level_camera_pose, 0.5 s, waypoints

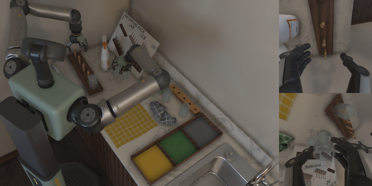R -37 1214 1226, -36 85 39, -89 -43 12, 51, tips 0 -38 145, 23 23 147, 0 30 146, -23 21 146. L -322 1228 1392, -7 99 16, -93 0 -37, 83, tips 0 51 145, 23 -49 147, 0 -49 147, -23 -49 147. Base. Camera 2320, 6 76 64, 100 -8 0
R491804557464585539411457512051t500500500i500500500m500500500r500500500 L420807598493599516407500463083t500500500i500500500m500500500r500500500 B500500500

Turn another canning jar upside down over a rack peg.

R505797541434547559444417504036t500513498i500492498m500493499r500493498 L441804573494599516407500463082
